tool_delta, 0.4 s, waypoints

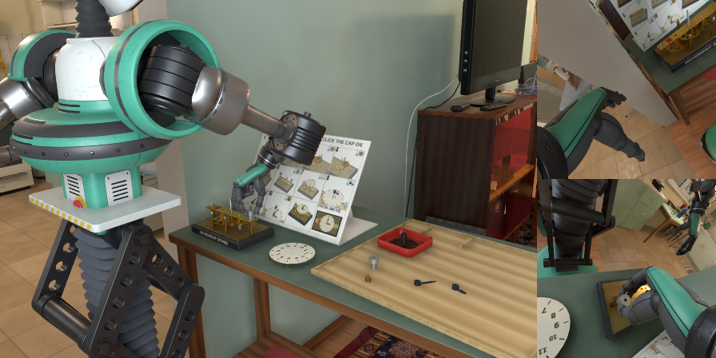R -73 471 1261, 2 100 -1, -100 2 -6, 15, tips 15 31 124, 24 60 126, 6 64 126, -10 40 59, -21 39 53. L -455 448 1377, 0 100 0, -68 0 -73, 96, tips 15 12 123, 21 -106 124, 4 -106 125, -13 -107 122, -28 -104 102. Base. Camera 1390, -1 29 96, 100 5 0

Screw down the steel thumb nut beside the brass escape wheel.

R500501502499500599485t501515495i498490497m500490496r499502497l500501498 L500500500 B500500500
